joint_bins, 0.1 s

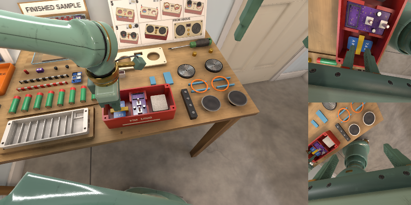R joints 135 38 -95 106 -103 121 -153, 452 -158 288, 0 0 -100, 0 -100 0, 110. L joints 106 46 -100 131 117 -100 45, 392 164 66, 1 0 -100, -94 -33 -1, 23. Torso joints 228. Base. Camera 183 12 446, 52 9 -85, 17 -99 0

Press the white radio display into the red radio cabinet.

128 128 128 128 128 128 128 255 134 128 130 128 136 126 128 53 128 128 128 128
